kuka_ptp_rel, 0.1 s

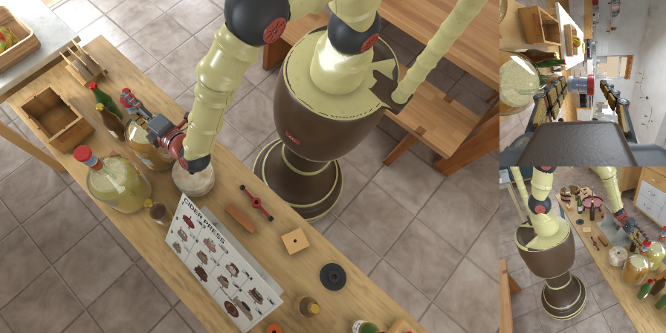R joints 12 20 57 80 -98 76 68, 525 -377 365, 1 -98 -17, 0 -17 98, 76. Torso joints 375. Base. Camera 669 226 1191, -27 -25 -93, -68 74 0

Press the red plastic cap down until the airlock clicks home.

PTP_REL {A1 0.00, A2 0.10, A3 -0.34, A4 0.28, A5 -0.01, A6 0.00, A7 0.04}
GRIP(76.0)
